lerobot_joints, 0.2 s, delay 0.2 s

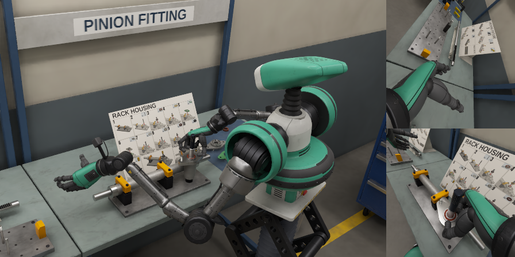R joints 54 34 -66 128 39 -71 75, 368 74 141, -13 43 -89, 95 30 0, 30, tips 16 15 107, 16 78 108, 6 43 75, -10 40 66, -22 40 59. L joints 14 26 22 107 10 -66 114, 564 509 195, 94 -16 -30, -2 -90 44, 96, tips 15 12 123, 21 -106 124, 4 -106 125, -13 -107 122, -28 -104 102. Torso joints 311. Base. Camera -492 1260 1091, 51 -71 -49, -78 -62 8
{"right_j1.pos": 54.0, "right_j2.pos": 34.3, "right_j3.pos": -66.2, "right_j4.pos": 128.4, "right_j5.pos": 38.6, "right_j6.pos": -71.0, "right_j7.pos": 74.6, "right_grip.pos": 32, "right_thumb_x.pos": 15.9, "right_thumb_y.pos": 15.3, "right_thumb_z.pos": 107.2, "right_index_x.pos": 16.2, "right_index_y.pos": 78.2, "right_index_z.pos": 107.5, "right_middle_x.pos": 6.1, "right_middle_y.pos": 43.4, "right_middle_z.pos": 75.5, "right_ring_x.pos": -9.9, "right_ring_y.pos": 40.1, "right_ring_z.pos": 65.6, "right_little_x.pos": -21.7, "right_little_y.pos": 39.5, "right_little_z.pos": 58.9, "left_j1.pos": 13.7, "left_j2.pos": 26.0, "left_j3.pos": 22.2, "left_j4.pos": 106.6, "left_j5.pos": 10.2, "left_j6.pos": -66.0, "left_j7.pos": 114.4, "left_grip.pos": 100, "left_thumb_x.pos": 15.1, "left_thumb_y.pos": 12.0, "left_thumb_z.pos": 123.1, "left_index_x.pos": 21.1, "left_index_y.pos": -105.7, "left_index_z.pos": 124.2, "left_middle_x.pos": 4.0, "left_middle_y.pos": -106.2, "left_middle_z.pos": 125.3, "left_ring_x.pos": -12.5, "left_ring_y.pos": -106.9, "left_ring_z.pos": 121.5, "left_little_x.pos": -28.1, "left_little_y.pos": -104.4, "left_little_z.pos": 102.2, "t1.pos": 310.6, "forward.pos": 0.0, "left.pos": 0.0, "turn_left.pos": 0.0}

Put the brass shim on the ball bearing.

{"right_j1.pos": 56.5, "right_j2.pos": 44.9, "right_j3.pos": -59.2, "right_j4.pos": 131.9, "right_j5.pos": 49.9, "right_j6.pos": -69.8, "right_j7.pos": 70.7, "right_grip.pos": 32, "right_thumb_x.pos": 15.8, "right_thumb_y.pos": 15.1, "right_thumb_z.pos": 107.2, "right_index_x.pos": 16.0, "right_index_y.pos": 77.6, "right_index_z.pos": 108.2, "right_middle_x.pos": 6.1, "right_middle_y.pos": 43.3, "right_middle_z.pos": 74.3, "right_ring_x.pos": -9.9, "right_ring_y.pos": 40.1, "right_ring_z.pos": 65.8, "right_little_x.pos": -21.5, "right_little_y.pos": 39.5, "right_little_z.pos": 58.6, "left_j1.pos": 13.7, "left_j2.pos": 26.0, "left_j3.pos": 22.3, "left_j4.pos": 106.6, "left_j5.pos": 10.2, "left_j6.pos": -66.0, "left_j7.pos": 114.4, "left_grip.pos": 100, "left_thumb_x.pos": 15.0, "left_thumb_y.pos": 12.0, "left_thumb_z.pos": 123.1, "left_index_x.pos": 21.1, "left_index_y.pos": -105.6, "left_index_z.pos": 124.2, "left_middle_x.pos": 4.0, "left_middle_y.pos": -106.2, "left_middle_z.pos": 125.3, "left_ring_x.pos": -12.6, "left_ring_y.pos": -106.9, "left_ring_z.pos": 121.5, "left_little_x.pos": -28.1, "left_little_y.pos": -104.4, "left_little_z.pos": 102.2, "t1.pos": 310.4, "forward.pos": 0.0, "left.pos": 0.0, "turn_left.pos": 0.0}
